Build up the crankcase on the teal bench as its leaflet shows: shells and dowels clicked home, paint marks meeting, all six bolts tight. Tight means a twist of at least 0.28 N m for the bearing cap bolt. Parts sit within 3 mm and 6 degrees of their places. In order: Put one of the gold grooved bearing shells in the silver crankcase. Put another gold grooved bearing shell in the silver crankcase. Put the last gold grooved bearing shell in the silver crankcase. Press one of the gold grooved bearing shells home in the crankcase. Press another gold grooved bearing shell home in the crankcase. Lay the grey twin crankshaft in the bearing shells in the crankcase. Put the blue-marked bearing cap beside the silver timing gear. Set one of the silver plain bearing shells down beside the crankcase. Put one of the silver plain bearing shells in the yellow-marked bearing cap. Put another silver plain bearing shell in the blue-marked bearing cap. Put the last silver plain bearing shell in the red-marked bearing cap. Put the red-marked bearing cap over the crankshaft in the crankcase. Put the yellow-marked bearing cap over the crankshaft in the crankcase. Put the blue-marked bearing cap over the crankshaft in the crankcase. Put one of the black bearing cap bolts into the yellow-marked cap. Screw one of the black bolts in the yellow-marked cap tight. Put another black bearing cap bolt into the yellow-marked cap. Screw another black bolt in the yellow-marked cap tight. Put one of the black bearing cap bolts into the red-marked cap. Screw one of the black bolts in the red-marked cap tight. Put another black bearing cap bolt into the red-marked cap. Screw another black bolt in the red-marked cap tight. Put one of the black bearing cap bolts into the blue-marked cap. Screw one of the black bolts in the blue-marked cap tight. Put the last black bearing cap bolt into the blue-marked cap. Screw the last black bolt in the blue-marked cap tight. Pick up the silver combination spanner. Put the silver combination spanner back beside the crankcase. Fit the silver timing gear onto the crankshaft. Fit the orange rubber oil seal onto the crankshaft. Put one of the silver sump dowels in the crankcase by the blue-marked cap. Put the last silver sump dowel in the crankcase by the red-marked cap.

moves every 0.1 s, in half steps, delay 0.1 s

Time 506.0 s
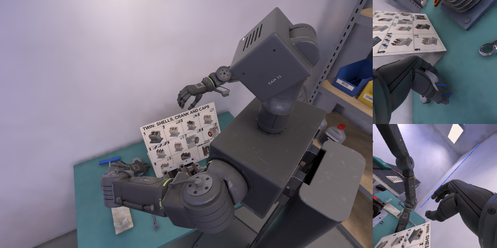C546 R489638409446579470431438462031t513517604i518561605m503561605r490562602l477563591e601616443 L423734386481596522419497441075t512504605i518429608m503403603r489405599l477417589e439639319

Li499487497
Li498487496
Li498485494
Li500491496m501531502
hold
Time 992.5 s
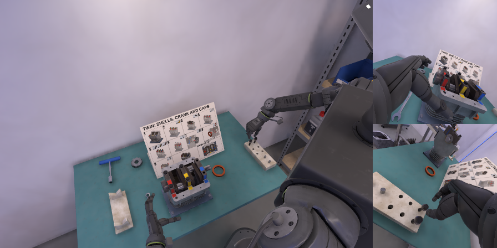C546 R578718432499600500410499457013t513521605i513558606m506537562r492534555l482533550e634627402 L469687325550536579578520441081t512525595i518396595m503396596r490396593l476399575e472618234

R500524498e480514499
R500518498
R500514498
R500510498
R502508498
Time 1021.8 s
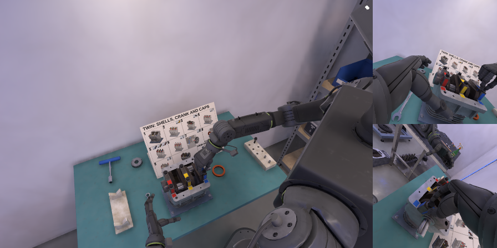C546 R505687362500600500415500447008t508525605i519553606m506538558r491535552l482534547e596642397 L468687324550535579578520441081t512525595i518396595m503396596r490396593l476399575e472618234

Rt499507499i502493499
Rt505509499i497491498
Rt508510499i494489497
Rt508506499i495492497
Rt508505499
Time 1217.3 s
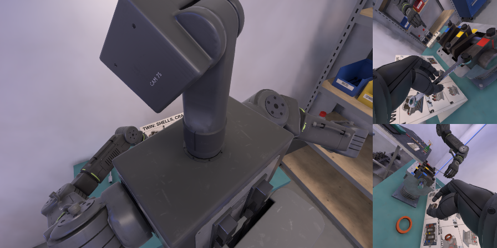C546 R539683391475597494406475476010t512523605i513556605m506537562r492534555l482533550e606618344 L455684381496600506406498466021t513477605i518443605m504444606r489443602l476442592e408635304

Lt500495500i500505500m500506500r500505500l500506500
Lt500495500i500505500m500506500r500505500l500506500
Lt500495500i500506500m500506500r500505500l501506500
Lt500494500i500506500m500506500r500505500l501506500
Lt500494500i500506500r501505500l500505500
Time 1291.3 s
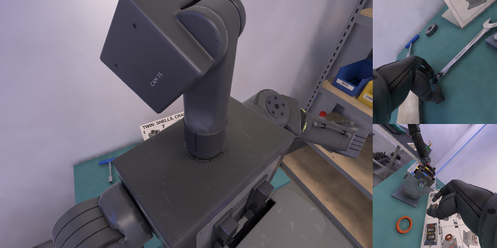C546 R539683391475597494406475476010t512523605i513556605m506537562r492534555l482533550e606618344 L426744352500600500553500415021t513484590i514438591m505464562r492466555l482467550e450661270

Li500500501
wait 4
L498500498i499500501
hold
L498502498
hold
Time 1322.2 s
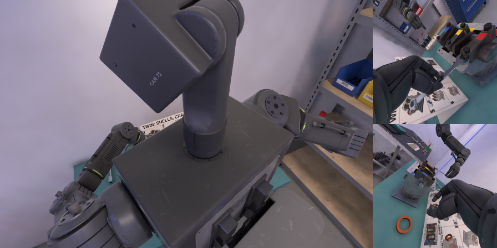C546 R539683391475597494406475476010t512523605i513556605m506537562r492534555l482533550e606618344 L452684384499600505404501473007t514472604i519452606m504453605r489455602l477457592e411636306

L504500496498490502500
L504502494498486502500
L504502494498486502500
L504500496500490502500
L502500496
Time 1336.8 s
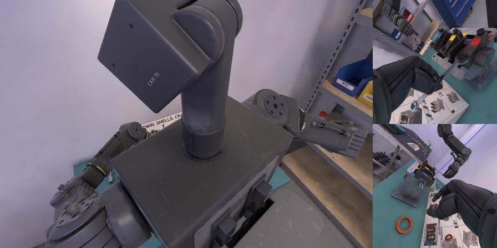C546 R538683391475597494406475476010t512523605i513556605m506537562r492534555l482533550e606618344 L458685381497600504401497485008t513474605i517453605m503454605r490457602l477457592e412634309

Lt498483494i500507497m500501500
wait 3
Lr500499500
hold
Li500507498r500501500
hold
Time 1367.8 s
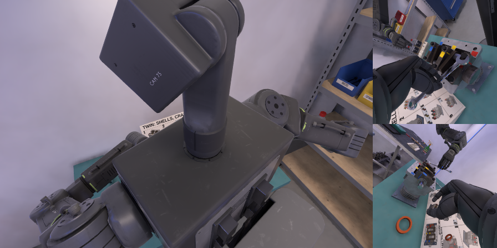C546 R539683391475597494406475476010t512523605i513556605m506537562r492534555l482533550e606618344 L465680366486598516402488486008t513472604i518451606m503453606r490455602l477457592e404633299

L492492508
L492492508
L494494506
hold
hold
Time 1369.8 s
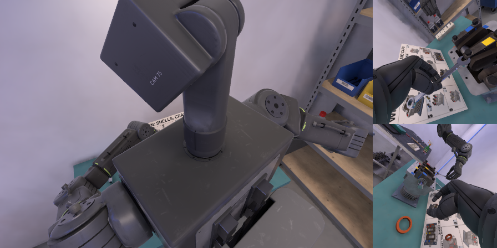C546 R539683391475597494406475476010t512523605i513556605m506537562r492534555l482533550e606618344 L464683387494600499417495444008t512473604i517452606m504453606r489455601l477457592e413635310

L500498498500500500500
hold
Lt501485495r500502499
L500498496
hold
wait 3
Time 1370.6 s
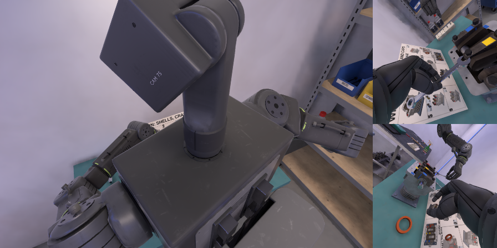C546 R539683391475597494406475476010t512523605i513556605m506537562r492534555l482533550e606618344 L463683387494600499417495444008t512473604i517452606m504452606r489455601l477457592e413635310

L500498496500496498500
L498498492498488496500
L498498490496484496500
L500500490
L504500490
L508500492
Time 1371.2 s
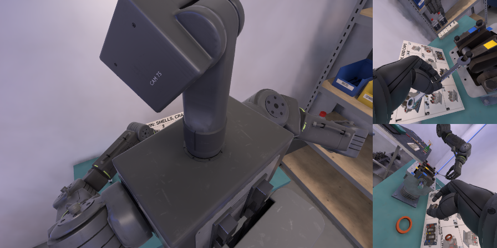C546 R539683391475597494406475476010t512523605i513556605m506537562r492534555l482533550e606618344 L463683386496600497421495438008t512473604i517452606m504452606r489455601l477457592e413636308

L508500492
L510500494
L510500492
L510500492t502485495
L508500492
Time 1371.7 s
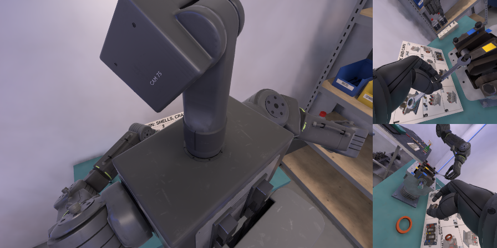C546 R539683391475597494406475476010t512523605i513556605m506537562r492534555l482533550e606618344 L465683385496600497422495438008t512473604i517452606m504452606r489455601l477457592e413637308

L508500492
L508500494
L506500494
hold
hold
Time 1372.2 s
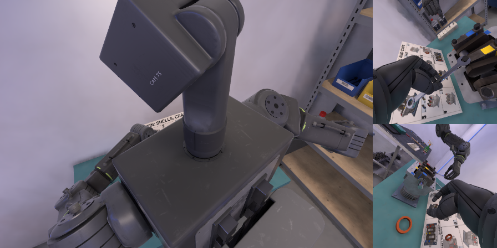C546 R539683391475597494406475476010t512523605i513556605m506537562r492534555l482533550e606618344 L467684384496600497422495438008t513473604i517452606m504453606r489455601l477457592e414637308

L502498496
hold
hold
hold
hold
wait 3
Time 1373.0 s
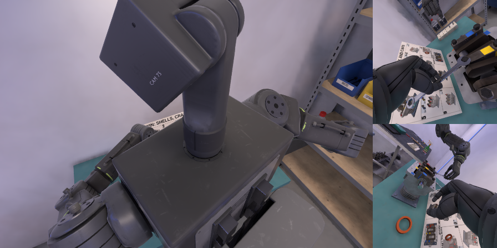C546 R539683391475597494406475476010t512523605i513556605m506537562r492534555l482533550e606618344 L467684384496600497422495438008t513473604i517452606m504453606r489455601l477457592e414637307

L500498498500502500500
L504498500500508500500e498490512
L508498504500514500500
L510498506500520500500
L512498508500522500500
L514496508502522500500
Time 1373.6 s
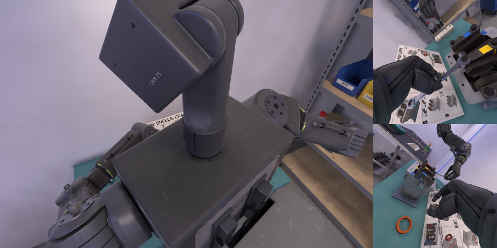C546 R539683391475597494406475476010t512523605i513556605m506537562r492534555l482533550e606618344 L468684385496600497417495445008t513473604i517452606m504453605r489455601l477457592e414636310

L514498506500520500500
L514496506500520500500
L514498506500522500500
L514498506502522500500
L514498506502522500500
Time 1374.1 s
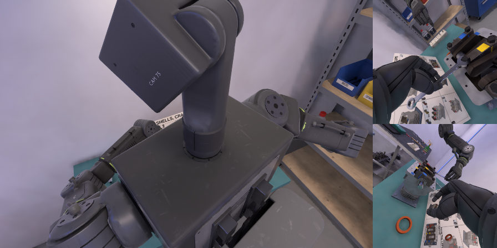C546 R539683391475597494406475476010t512523605i513556605m506537562r492534555l482533550e606618344 L471684387495600498409495458008t513473604i517452606m504453605r489455601l477457592e416634314

L514498506500520500500
L514498506500522500500
L514498504500522500500
L514498504500522500500
L516496504500520500500t500484495i500509497m499501500
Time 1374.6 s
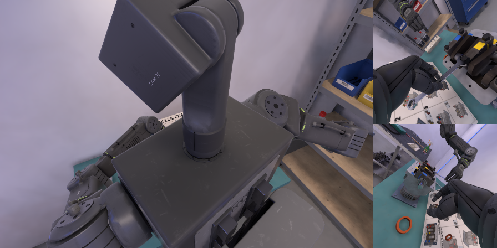C546 R539683391475597494406475476010t512523605i513556605m506537562r492534555l482533550e606618344 L473684388495600499404495471008t514473604i517452606m504453605r489455601l477457592e420633318

L518496503500520500500
L518496501500520500500
L514498502502518500500
L510498500t499484494i499508497m501504498r500499501
hold
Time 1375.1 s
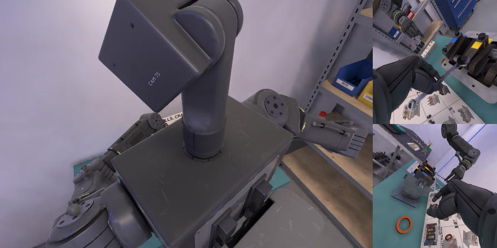C546 R539683391475597494406475476010t512523605i513556605m506537562r492534555l482533550e606618344 L476684389495600500401495486008t514474605i518453606m503454605r489456601l477457592e423631322

hold
hold
Li499507497m500502499r501501500
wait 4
L498498496500492500500
L494496494500486500500
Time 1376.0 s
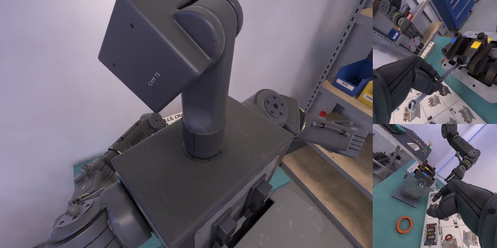C546 R539683391475597494406475476010t512523605i513556605m506537562r492534555l482533550e606618344 L476684389495600500401495487008t514474604i518453605m503455605r490456602l477457592e424631323

L494494494506486504500
L498488492512492508500
L502484492516496512500
L502482492518498513500
L504484494516500512500
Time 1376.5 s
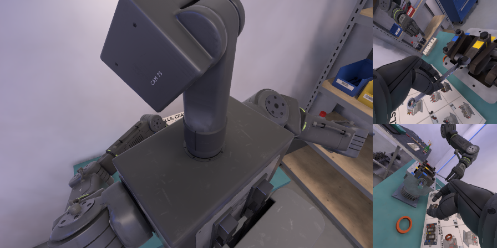C546 R539683391475597494406475476010t512523605i513556605m506537562r492534555l482533550e606618344 L475682389490599506402492480008t513473604i518452606m503454605r490455602l477457592e420632320

L502486496514500510500
hold
hold
Lr500502499
hold
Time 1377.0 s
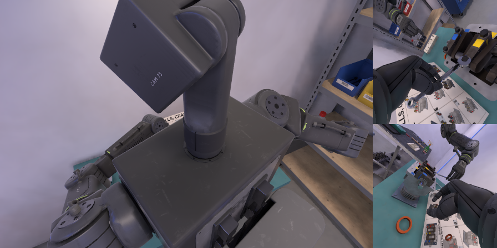C546 R539683391475597494406475476010t512523605i513556605m506537562r492534555l482533550e606618344 L476680388485598513403488480008t513473604i518452606m503453605r490455602l477457592e418632319

hold
hold
hold
L498496500
L496496500500498500500
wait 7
L496496502500498500500
hold
Lt498485495i500509497r500503499
hold
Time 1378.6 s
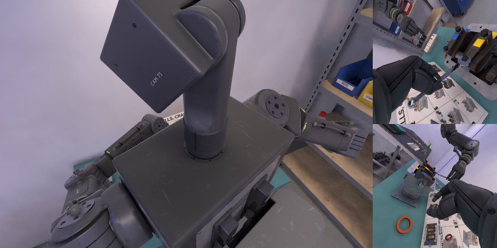C546 R539683391475597494406475476010t512523605i513556605m506537562r492534555l482533550e606618344 L475680388485598513403488478008t514473604i518452606m503453605r490455602l477457592e418631319

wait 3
L498496500504498502500
L498492496508498506500e490494498
L498490496510498506500
L498492496
hold
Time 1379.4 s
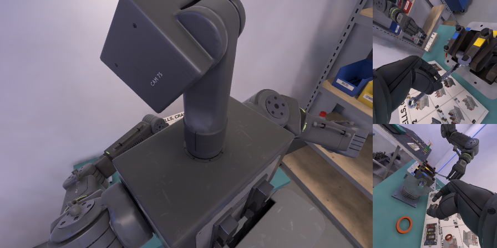C546 R539683391475597494406475476010t512523605i513556605m506537562r492534555l482533550e606618344 L475679388483597515404487477008t514473604i519452606m503453605r490455602l477457592e417631318

hold
hold
Lt498485495r501504498
hold
hold
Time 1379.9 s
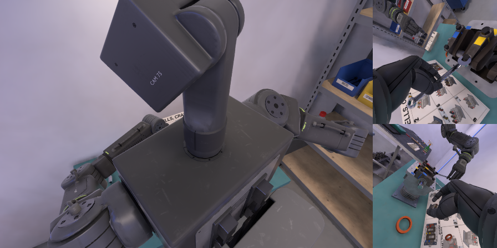C546 R539683391475597494406475476010t512523605i513556605m506537562r492534555l482533550e606618344 L475679389482597517404486476008t513473604i519452606m503453605r489455602l477457592e416631318

hold
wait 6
L500496498
L496494502
L494492506
L492492508
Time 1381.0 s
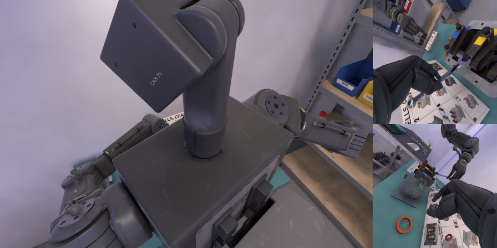C546 R539683391475597494406475476010t512523605i513556605m506537562r492534555l482533550e606618344 L475678389482597517404486476008t513473604i519452606m503453605r490456602l477457592e416631318

L492492508
L492492508
hold
hold
L498496498
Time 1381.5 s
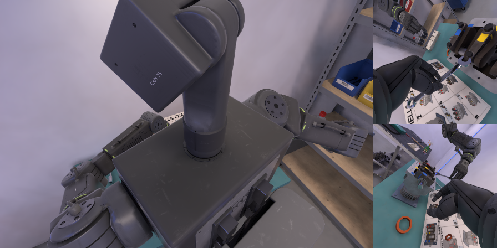C546 R539683391475597494406475476010t512523605i513556605m506537562r492534555l482533550e606618344 L473677391482597517404487476008t513473604i519452606m503453605r490456602l477457592e417630319

hold
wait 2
L498492488496496498500
L497486476492490494500
L499492460488484490500
L502502448486480486500
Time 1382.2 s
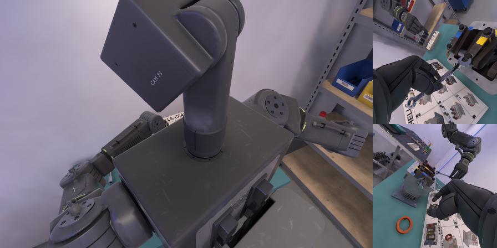C546 R539683391475597494406475476010t512523605i513556605m506537562r492534555l482533550e606618344 L473676389483598514404487474008t513473604i519452606m503453605r490456602l477457592e416629318

L504510440484478486500
L506514438484478486500
L506522444486480488500
L509530454488484490500
L507526468t500484495m500503499r500503499
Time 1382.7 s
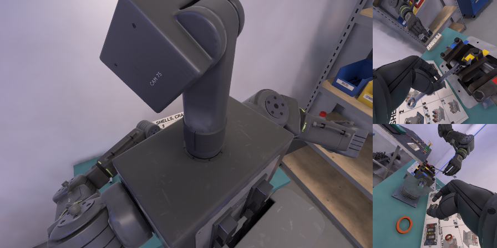C546 R539683391475597494406475476010t512523605i513556605m506537562r492534555l482533550e606618344 L474679378491600502408493461008t513473604i519452606m503453605r490456602l477457592e412634311

L503514482496496496500
hold
hold
Lr501504498
hold
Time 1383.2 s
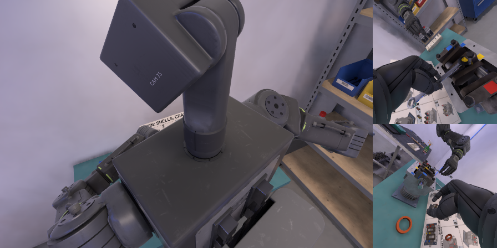C546 R539683391475597494406475476010t512523605i513556605m506537562r492534555l482533550e606618344 L475682375494600499409494458008t513473604i519452606m503453606r490455602l477457592e412636307

hold
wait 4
L498500496
L496502496496498496500
L494502494494496496500
L498502494
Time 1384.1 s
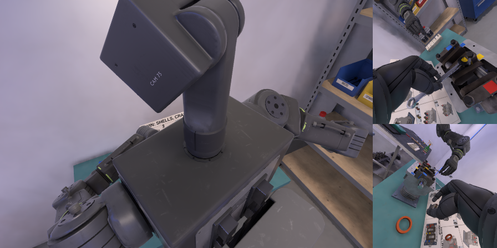C546 R539683391475597494406475476010t512523605i513556605m506537562r492534555l482533550e606618344 L475682375495600498409494458008t513473604i519452606m503453606r490456602l477457592e412636307

L502502492
L504502492
L506500490
L508500490
L508500490
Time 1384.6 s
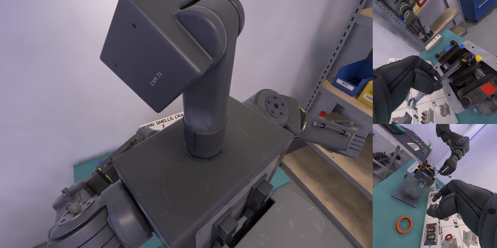C546 R539683391475597494406475476010t512523605i513556605m506537562r492534555l482533550e606618344 L475683374495600496410494457008t513473604i519452606m503453606r490456602l477457592e412637307

L508502490
L508500492
L508500492
L506500492
L506500492
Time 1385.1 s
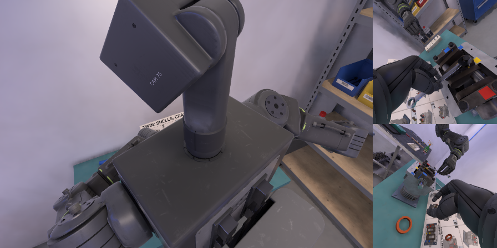C546 R539683391475597494406475476010t512523605i513556605m506537562r492534555l482533550e606618344 L477683372495600496410494457008t513473605i519452606m503453606r490456602l477457592e413637306

hold
hold
hold
hold
Li498510496r500503499
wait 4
L504498500500506500500
L508498502500512500500
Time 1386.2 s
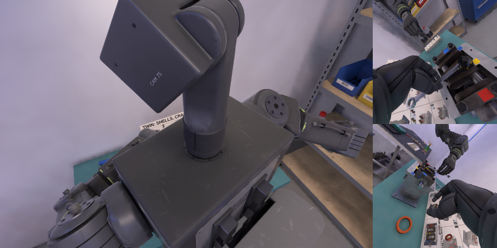C546 R539683391475597494406475476010t512523605i513556605m506537562r492534555l482533550e606618344 L477683372495600496410494457008t513473605i517452606m503453606r490455602l477457592e413638306

L512498504500518500500
L512498504500520500500
L514498506500520500500
L516498506500520500500
L516498504500520500500
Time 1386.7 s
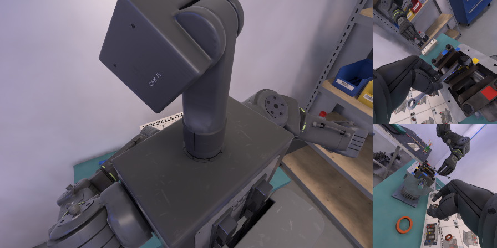C546 R539683391475597494406475476010t512523605i513556605m506537562r492534555l482533550e606618344 L479683373495600496406494467008t513473605i517453605m503454605r490456602l477457592e415637310

L516498504500522500500i500508497m500502499
L516498504500522500500
L516498504500522500500
L516498502500520498500
L514498502502518498500
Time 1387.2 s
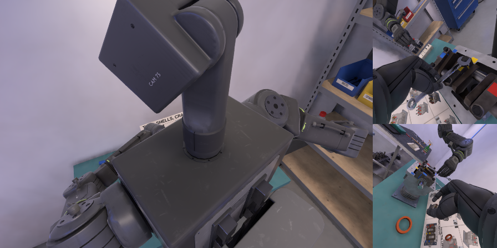C546 R539683391475597494406475476010t512523605i513556605m506537562r492534555l482533550e606618344 L482683374494600497402494482008t513474605i517453605m503454605r490456602l477457592e418635314

hold
L508496500502506500500
hold
hold
Lt498483494m500501500
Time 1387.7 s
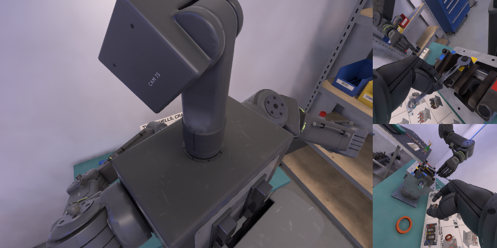C546 R539683391475597494406475476010t512523605i513556605m506537562r492534555l482533550e606618344 L484683374495600498401494490008t513474605i517453605m503454605r490457602l477457592e419635316

L502498498500500500500
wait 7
L498498496500492500500
L494498496502486500500
L494492494508488504500
L498484492516492510500
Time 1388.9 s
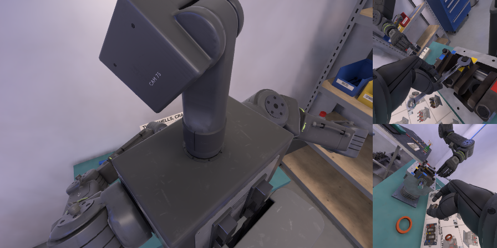C546 R539683391475597494406475476010t512523605i513556605m506537562r492534555l482533550e606618344 L483683374494600497401494487008t513473605i517453605m503454606r490456602l477457592e419635315

L502480490520496513500
L504478490522498515500e484488498
L504482492520500513500m500503498
L502484494516500512500
hold
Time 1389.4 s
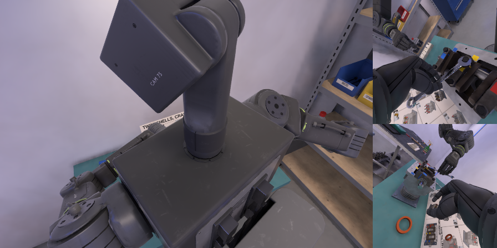C546 R539683391475597494406475476010t512523605i513556605m506537562r492534555l482533550e606618344 L483680373487599509402488482008t513473604i517452606m503453606r490455602l477457592e415634313

L500492498
hold
hold
hold
hold
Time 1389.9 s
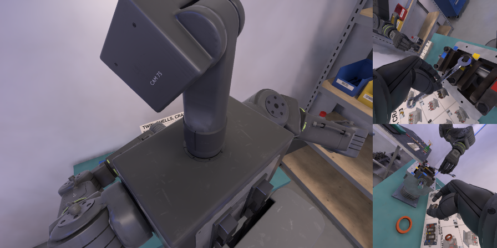C546 R539683391475597494406475476010t512523605i513556605m506537562r492534555l482533550e606618344 L483679373483598514403486482008t512473604i517452606m502453605r490455602l477457592e415633314

hold
hold
L500498498
L498498498
hold
hold
L500498498
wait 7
L498498498
L496496502
L494494506
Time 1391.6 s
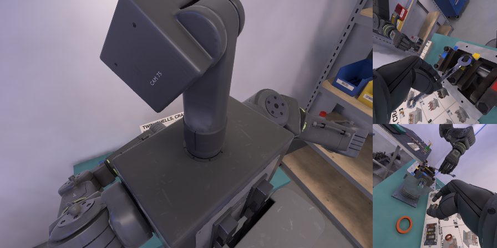C546 R539683391475597494406475476010t512523605i513556605m506537562r492534555l482533550e606618344 L483679374483598514403486482008t512473604i517452606m502453605r490455602l477457592e415633314

L492492508
L492492508m501502499r501504498
L492492508
L494492506
hold
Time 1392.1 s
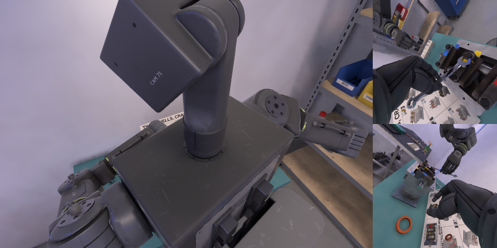C546 R539683391475597494406475476010t512523605i513556605m506537562r492534555l482533550e606618344 L482678376483598514403486482008t512473604i517452606m503453605r490456602l477457592e415632315

hold
hold
L500492502500492498500
L500486504496482496500
L504488506494474494500
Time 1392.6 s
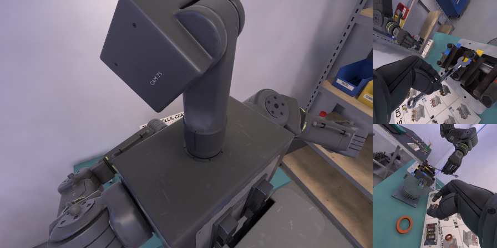C546 R539683391475597494406475476010t512523605i513556605m506537562r492534555l482533550e606618344 L481677377483598514403486481008t512473604i517452606m503453605r490456602l477457592e415632315

L506496504492468492500
L508504500492464492500
L508508498492462492500
L508508498492462490500
L508508500492462490500
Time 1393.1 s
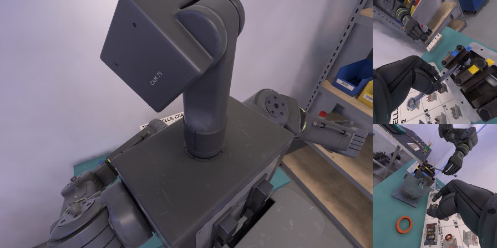C546 R539683391475597494406475476010t512523605i513556605m506537562r492534555l482533550e606618344 L482677377486599503410489458008t512473604i517452606m503453605r490456602l477457592e416634314

L508510500492464490500
L510512498492464492500
L512520496494468492500t500484494r500503499
L514524496494472494500
L510520496496480496500
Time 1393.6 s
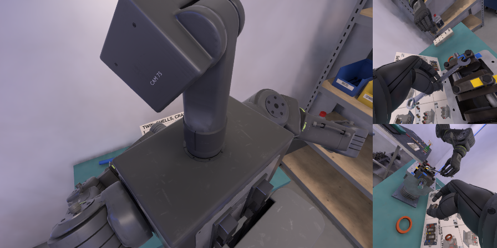C546 R539683391475597494406475476010t512523605i513556605m506537562r492534555l482533550e606618344 L485680377493600495423491437008t512473604i517452606m503453605r490456602l477457592e419639311

hold
hold
hold
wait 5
Lm500503499r501504498
L500500496502502498500
